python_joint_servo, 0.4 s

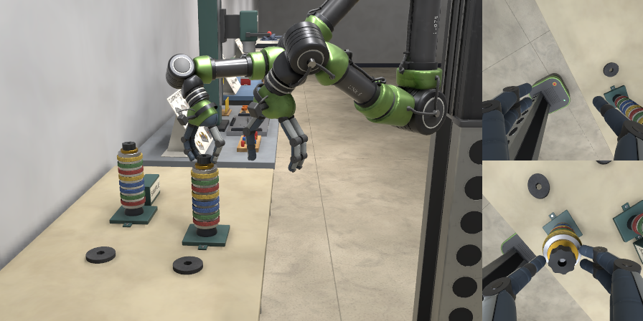R joints -22 38 51 33 -112 58, 577 45 241, 0 0 -100, 87 -49 0, 49, tips 0 -34 145, 12 33 146, -12 33 146. L joints 36 -8 130 38 -102 126, 381 357 332, 0 -1 -100, 84 -55 0, 90, tips 0 54 145, 12 -53 146, -12 -53 147. Torso joints 842. Base. Camera 355 1358 631, 9 -95 -29, -100 -9 -1
right.servo_j([-0.390, 0.662, 0.884, 0.582, -1.958, 1.010])
right.gripper.move(0.049)
right.move_thumb(0.000, -0.034, 0.145)
right.move_index(0.012, 0.033, 0.146)
right.move_middle(-0.012, 0.033, 0.146)
left.servo_j([0.633, -0.140, 2.267, 0.669, -1.785, 2.195])
left.gripper.move(0.090)
left.move_thumb(0.000, 0.054, 0.145)
left.move_index(0.012, -0.053, 0.146)
left.move_middle(-0.012, -0.053, 0.147)
torso.move(0.842)
base.move(0.000, 0.000, 0.000)

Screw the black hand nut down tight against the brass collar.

right.servo_j([-0.392, 0.667, 0.876, 0.577, -1.962, 1.003])
right.gripper.move(0.041)
right.move_thumb(0.000, -0.030, 0.145)
right.move_index(0.012, 0.028, 0.146)
right.move_middle(-0.012, 0.028, 0.146)
left.gripper.move(0.089)
